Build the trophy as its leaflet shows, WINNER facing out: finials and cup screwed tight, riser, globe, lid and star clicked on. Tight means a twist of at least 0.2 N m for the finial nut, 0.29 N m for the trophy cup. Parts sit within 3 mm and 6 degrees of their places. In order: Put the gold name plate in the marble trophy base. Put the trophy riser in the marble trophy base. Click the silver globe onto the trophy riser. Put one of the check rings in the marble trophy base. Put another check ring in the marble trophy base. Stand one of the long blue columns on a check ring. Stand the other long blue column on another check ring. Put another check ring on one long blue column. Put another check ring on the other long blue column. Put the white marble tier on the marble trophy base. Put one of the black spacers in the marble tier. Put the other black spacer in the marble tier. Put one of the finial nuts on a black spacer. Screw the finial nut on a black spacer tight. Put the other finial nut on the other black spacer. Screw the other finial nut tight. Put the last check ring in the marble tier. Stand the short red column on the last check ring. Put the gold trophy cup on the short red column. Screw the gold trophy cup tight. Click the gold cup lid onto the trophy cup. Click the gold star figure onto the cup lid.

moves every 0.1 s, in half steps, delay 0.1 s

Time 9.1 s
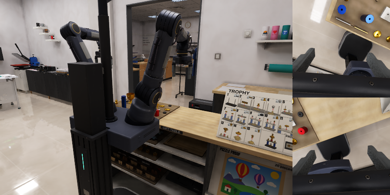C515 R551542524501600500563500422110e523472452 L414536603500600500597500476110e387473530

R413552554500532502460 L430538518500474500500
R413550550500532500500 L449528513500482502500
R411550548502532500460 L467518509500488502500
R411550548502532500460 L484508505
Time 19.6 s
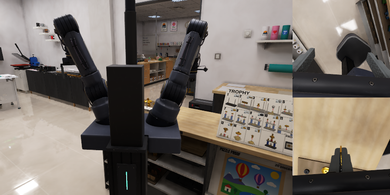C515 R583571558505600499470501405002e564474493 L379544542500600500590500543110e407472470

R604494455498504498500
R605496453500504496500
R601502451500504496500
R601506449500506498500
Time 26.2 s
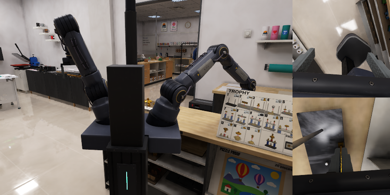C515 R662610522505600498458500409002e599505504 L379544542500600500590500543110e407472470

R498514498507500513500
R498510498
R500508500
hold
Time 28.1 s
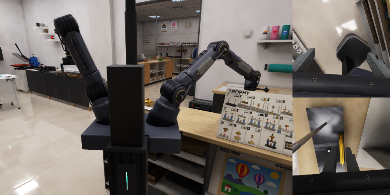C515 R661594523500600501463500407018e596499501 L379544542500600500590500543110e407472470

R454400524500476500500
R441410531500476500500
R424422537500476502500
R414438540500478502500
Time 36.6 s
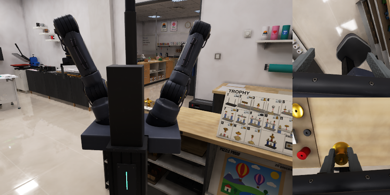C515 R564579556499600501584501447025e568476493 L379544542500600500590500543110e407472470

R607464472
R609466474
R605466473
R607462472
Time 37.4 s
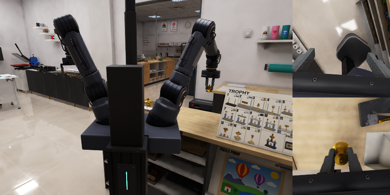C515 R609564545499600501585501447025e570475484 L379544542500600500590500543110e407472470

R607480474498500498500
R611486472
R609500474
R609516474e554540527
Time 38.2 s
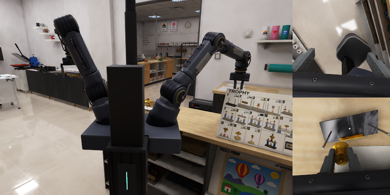C515 R653573536499600499586501448025e590492496 L379544542500600500590500543110e407472470

R533610493
R521610494
R509600495502498498500
R502590496
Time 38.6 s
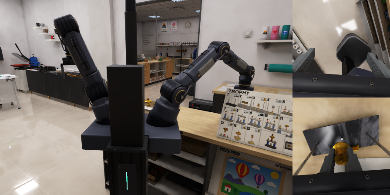C515 R659596535499600500586501449025e598502500 L379544542500600500590500543110e407472470

R500564498
R498546498
R498522500
hold
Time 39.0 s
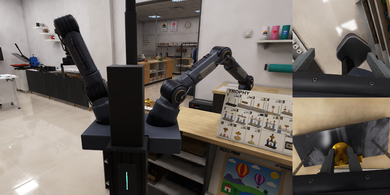C515 R659606535499600500586501449025e601506502 L379544542500600500590500543110e407472470

hold
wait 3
R496498500
hold
hold
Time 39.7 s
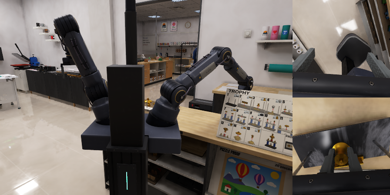C515 R658607535499600500586501449025e601507502 L379544542500600500590500543110e407472470

hold
R500500498
R500504498500500498500
R500506498
R500508498
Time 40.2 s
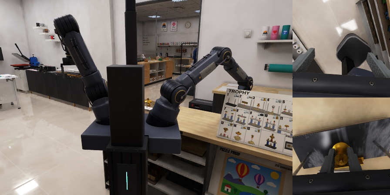C515 R659608535500600500586500449025e601507502 L379544542500600500590500543110e407472470

R500508498
R500510498
R498510498
R498514498 L498500498
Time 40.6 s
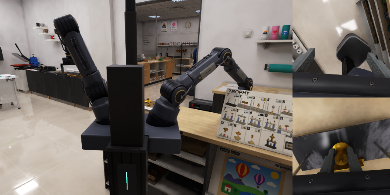C515 R659610535500600500586500449025e602508502 L379544542500600500590500543110e407472470

R500514498
R500512498
R500510498
R500508500
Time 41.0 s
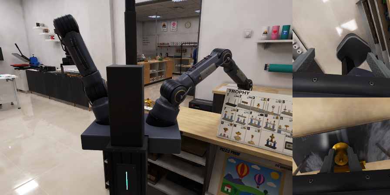C515 R659612535500600500586500449025e602509503 L379544542500600500590500543110e407472470

R500504500
R500502500
hold
hold
R500500500500500500509
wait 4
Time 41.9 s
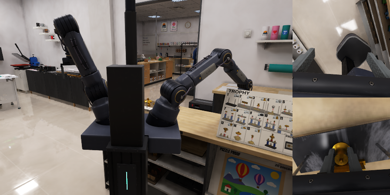C515 R659612535500600500586500449025e602509503 L379544542500600500590500543110e407472470

R502502500500500500509
hold
R500500500500500498509
hold
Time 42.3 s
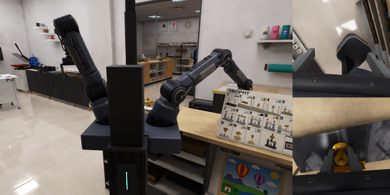C515 R659612535500600500586500449025e602509503 L379544542500600500590500543110e407472470

hold
R502498500
R502494500
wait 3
R502494500500502500515
R500494500500502500514
hold
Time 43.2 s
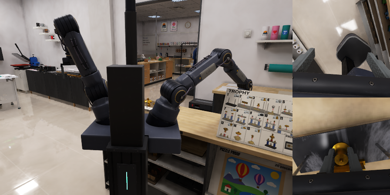C515 R659611535500600500586500449026e602509503 L379544542500600500590500543110e407472470

hold
hold
R500498498
R500486498
R500464496
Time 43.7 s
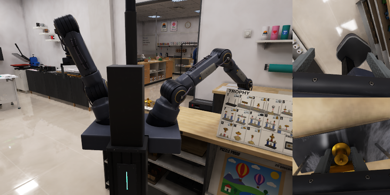C515 R659611535500600500586500448039e602509503 L379544542500600500590500543110e407472470

R500438498
R500420498
R498412498
R499416494
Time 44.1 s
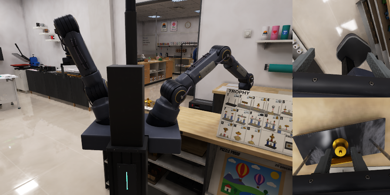C515 R659600535500600500586500449039e599504501 L379544542500600500590500543110e407472470

R499428494
R498448496
R496468498
hold
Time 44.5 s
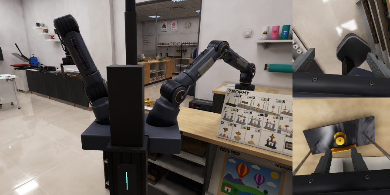C515 R659586534500600500586500448039e596498499 L379544542500600500590500543110e407472470

hold
hold
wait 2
B500500501
B502501508
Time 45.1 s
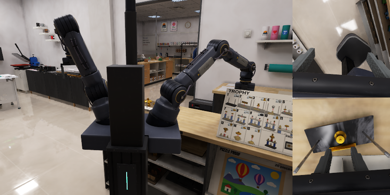C515 R659584534500600500586500448039e595498499 L379544542500600500590500543110e407472470

B504504521
B507507535
B509509548
B512511560
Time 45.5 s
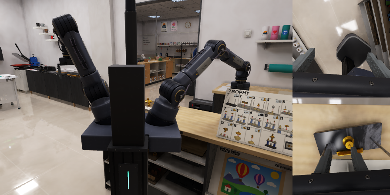C515 R652584549500600500589500455039e589498512 L372544536500600500587500550110e405472466

B513513568
B515514576
B515515578
B514514575
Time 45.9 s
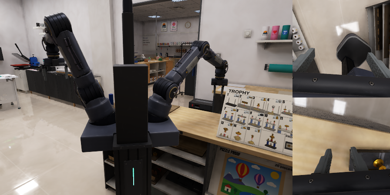C515 R630584582500600500596500471039e577498532 L357544521500600500577500564110e402472458

B513513570
B512512563
B511510555
B508508542
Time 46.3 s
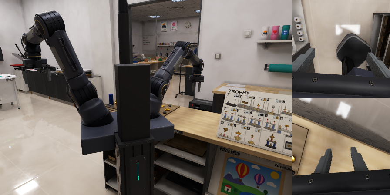C515 R598584615500600500600500491039e556498555 L343544500500600500562500578110e399472447

B505505526
B503502512
hold
hold
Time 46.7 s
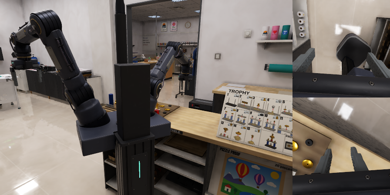C515 R582584627501600500600499500039e546498564 L338544490500600500555500583110e399472443

hold
hold
R488476499
R472456501500498500500
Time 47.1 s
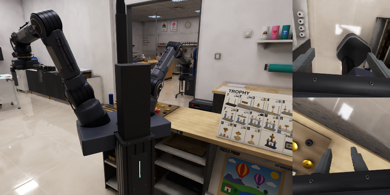C515 R583584627500600500600500499039e546498564 L338544491500600500555500583110e399472443

R441450511502494500500
R414462518504492500500
R397478525504490500500
R393492526504490500500
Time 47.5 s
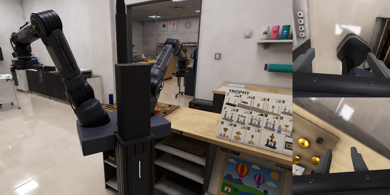C515 R572576630500600501600500503039e541492561 L338544491500600500555500583110e399472443

R393502524504490500500
R391508524504490500512
R393512524504490500500
R391516526504490502500
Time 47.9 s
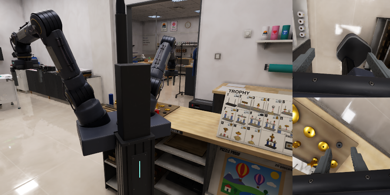C515 R550576635500600504600499510039e534489561 L338544491500600500555500583110e399472443

R394516522504490502500
R400514519504490500500
R402512521504490500500
R400514523504490502500
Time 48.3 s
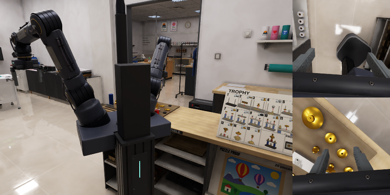C515 R528580640499600506599500517051e528489565 L338544491500600500555500583110e399472443

R395514525504488502500
R396514523504488500500
R391514524506490501500
R391518526506490503500
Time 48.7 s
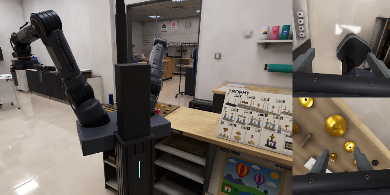C515 R506583645498600509597500525051e521492570 L338544491500600500555500583110e399472443

R391516526504490502500
R394512522504490502500
R392510522504490502500
R394514522504490502500
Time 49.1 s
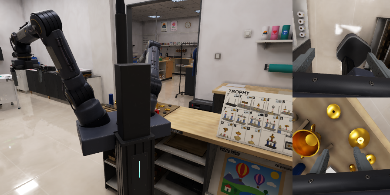C515 R484586651496599511595500532051e510496577 L338544491500600500555500583110e399472443

R396518523504490502500
R400518521506490503500
R398526523506490503500
R398534523504490502500
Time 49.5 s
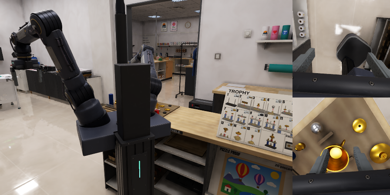C515 R462590656494599513592500538051e498504582 L338544491500600500555500583110e399473443

R412550520504492502500
R436558514504494502500
R467552507
R490538503502498500500
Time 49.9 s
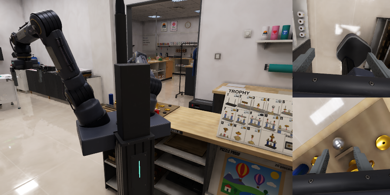C515 R443600660492599515590500544051e486517587 L338544491500600500555500583110e399473443

R502520502
hold
hold
hold
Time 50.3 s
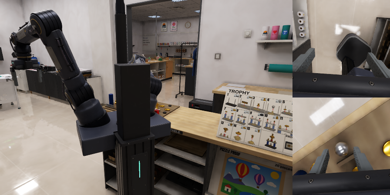C515 R442605661492598516590500544051e484520588 L338544491500600500555500583110e399473443

hold
hold
R502498498
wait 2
R504516496
R507532495
R507542495
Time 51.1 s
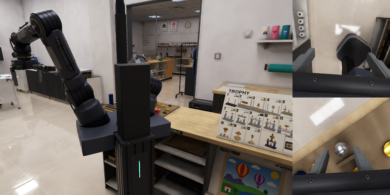C515 R442607660492598516590500544051e484520588 L338544491500600500555500583110e399472443

R502536498
R502532498
R502526498
R502514498
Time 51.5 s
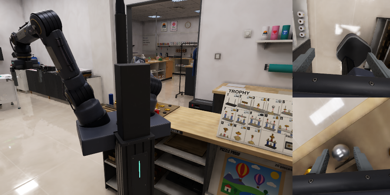C515 R442615660492598516590500544051e484524589 L338544491500600500555500583110e399473443

R500504498
hold
R502498498500500500460
R502498498500500500460
R502498498500500500460
hold
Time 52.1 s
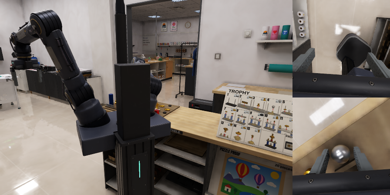C515 R442616660492598516590500544051e484525590 L338544491500600500555500583110e399473443

R502498498500500502460
R502498498500500502464
hold
hold
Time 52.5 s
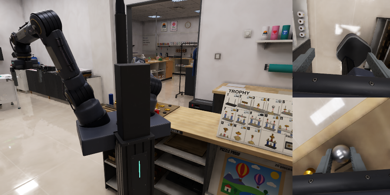C515 R443616660491598515590501544035e484525590 L338544491500600500555500583110e399473443

R498486498
R498462498
R498446498
R502446500
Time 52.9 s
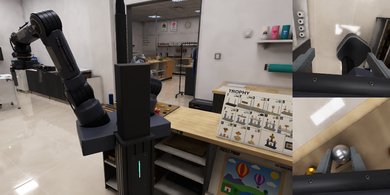C515 R442611660491598516590501544035e484523589 L338544491500600500555500583110e399473443

R504462500
hold
hold
hold
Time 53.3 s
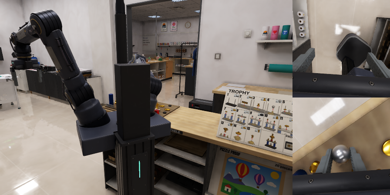C515 R442605660491598516590501544035e485520588 L338544491500600500555500583110e399473443

R500498498
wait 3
R504468496
R509436493500502500500
R521410486500508500500
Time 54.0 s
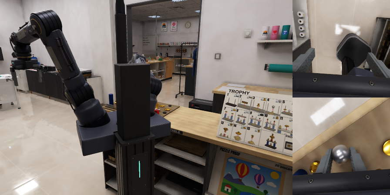C515 R442601660491598516590501544035e486516587 L338544491500600500555500583110e399472443

R538406477500516500500
R557410467500520500500e545426466
R572418458498524500500
R585426453498524500500
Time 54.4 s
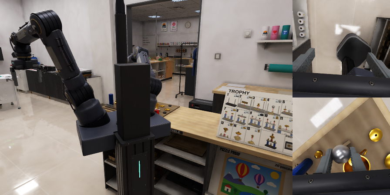C515 R449585656493598517593501536035e491505581 L338544491500600500555500583110e399473443

R591432452498526500500
R591442450498526498500
R589452450498524498500
R593456446498524500500
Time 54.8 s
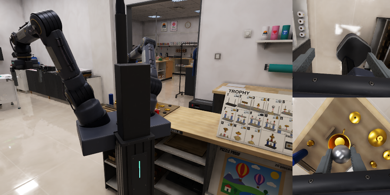C515 R467571647496598517598501518035e503490570 L338544491500600500555500583110e399473443

R598458443500526500500
R598464443500526500500
R598468443498524500500
R598472443498524500500
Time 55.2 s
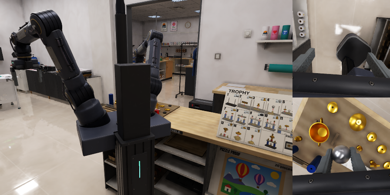C515 R489562634499598518600501498035e517478553 L338544491500600500555500583110e399473443

R598474443498524500500
R598476441498526498500
R598476441498526498500
R600478441500524500500
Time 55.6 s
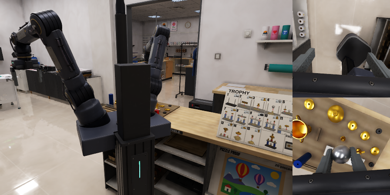C515 R506558624502599517599501483035e524475542 L338544491500600500555500583110e399473443

R606480441500524500500
R604482441500524500500
R602486441498524500500
R602486439498526500500
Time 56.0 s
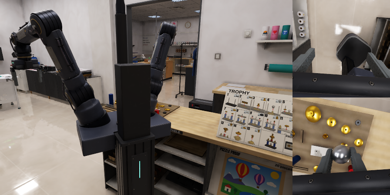C515 R527554612505599516594501466035e531472528 L338544491500600500555500583110e399473443

R600486441500526500500
R600486439500524498500
R602488437498524498500
R602488437498524500500
